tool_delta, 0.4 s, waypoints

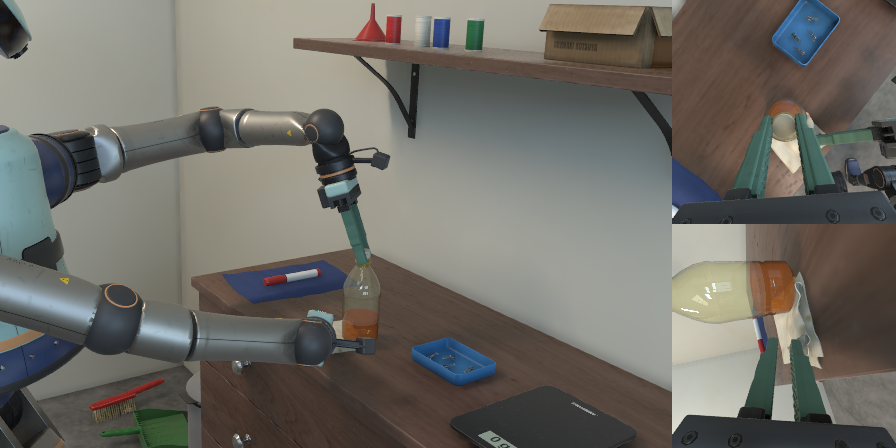R -4 545 1220, 9 35 93, -19 93 -33, 14. L 61 418 1272, 33 94 -9, -23 -2 -97, 24. Camera 581, 1 28 96, 100 -3 0

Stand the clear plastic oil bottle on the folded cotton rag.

R502506506500500510500 L500500502500500500485
